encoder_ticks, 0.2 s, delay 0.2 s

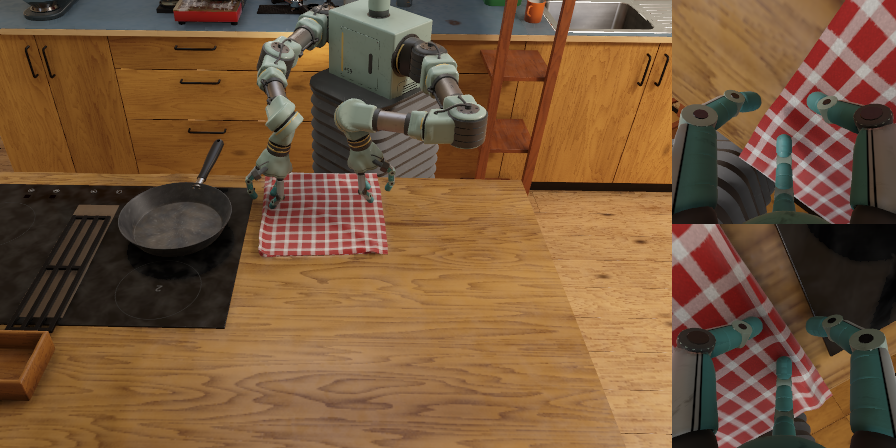R joints 95 -21 -108 42 -118 101 -47, 578 127 19, 18 -17 -97, -22 -97 13, 48, tips 0 -32 146, 28 17 147, -27 16 146. L joints 91 58 -94 122 -130 129 39, 357 320 34, -22 18 -96, 92 37 -15, 52, tips 0 34 147, 29 -17 147, -30 -17 146. Torso joints 367. Camera 1378 1223 980, -55 -57 -62, -72 69 1
3124,1813,821,2527,709,3197,1515,48,0,-32,146,28,17,147,-27,16,146,3087,2711,983,3440,570,3512,2496,52,0,34,147,29,-17,147,-30,-17,146,367

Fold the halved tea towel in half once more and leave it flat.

3119,1813,820,2526,707,3192,1519,51,0,-35,147,28,16,146,-31,14,147,3067,2708,971,3438,555,3489,2482,52,0,34,147,29,-17,147,-30,-17,146,367
